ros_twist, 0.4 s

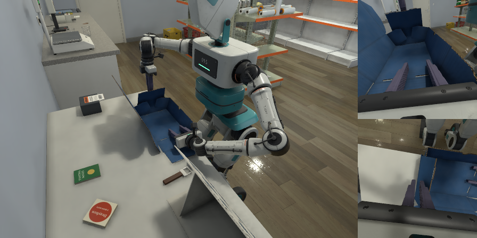R 372 -206 921, 1 0 -100, 2 100 0, 13. L 340 46 797, -1 -96 -28, -100 1 0, 54. Base. Camera 748 871 1522, -38 -72 -58, -88 47 -1

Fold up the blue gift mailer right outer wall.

right_twist: {linear: {x: -0.002, y: 0.021, z: -0.013}, angular: {x: 0.00, y: -0.01, z: 0.00}}
right_gripper: {position: 0.062}
left_twist: {linear: {x: 0.000, y: 0.000, z: 0.000}, angular: {x: 0.00, y: 0.00, z: 0.00}}
left_gripper: {position: 0.054}
cmd_vel: {linear: {x: 0.000, y: 0.000}, angular: {z: 0.000}}
